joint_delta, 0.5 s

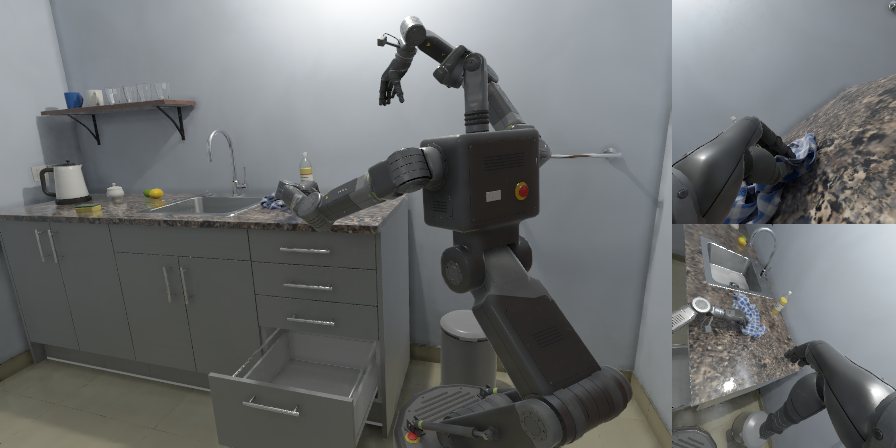R joints 142 5 -72 77 -84 111 -106, 367 48 1322, 0 0 -100, 100 0 0, 96, tips 15 -12 123, 21 106 124, 4 106 125, -13 107 122, -28 104 102. L joints 64 29 -34 49 113 -53 -71, 712 203 950, 41 -52 -74, -46 59 -67, 0, tips 13 -38 125, 24 -49 125, 4 -50 127, -13 -47 121, -28 -49 110. Torso joints 251. Camera -811 829 1250, 88 -41 -24, -43 -90 -6

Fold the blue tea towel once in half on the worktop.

L505525493545492503546500t504475490i495513495m500508495r500500500l500500500
